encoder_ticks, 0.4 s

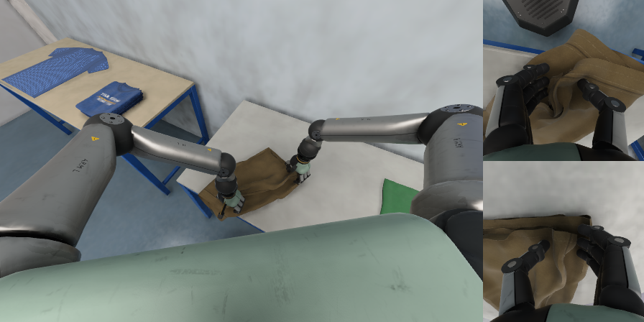R joints 78 53 -116 98 -56 -12 -79, 455 -327 834, 0 -1 -100, -84 -54 1, 43, tips 0 -32 145, 23 30 146, 0 30 147, -23 29 147. L joints 78 7 -120 104 -61 -19 64, 351 6 836, 0 -1 -100, 51 86 -1, 45, tips 0 32 145, 23 -30 146, 0 -31 146, -23 -30 147. Torso joints 853. Base. Head -8 58. Camera 124 -12 1565, 52 -7 -85, -14 -99 0
2936,2646,731,3161,1410,1907,1150,43,0,-32,145,23,30,146,0,30,147,-23,29,147,2934,2131,682,3228,1354,1830,2773,45,0,32,145,23,-30,146,0,-31,146,-23,-30,147,853,0,0,2048,1956,2708

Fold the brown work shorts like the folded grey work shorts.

2936,2646,731,3161,1410,1907,1150,29,0,-24,145,23,23,146,0,22,147,-23,22,147,2934,2131,682,3228,1354,1830,2773,33,0,25,145,23,-23,146,0,-25,146,-23,-22,147,853,0,0,2048,1956,2708
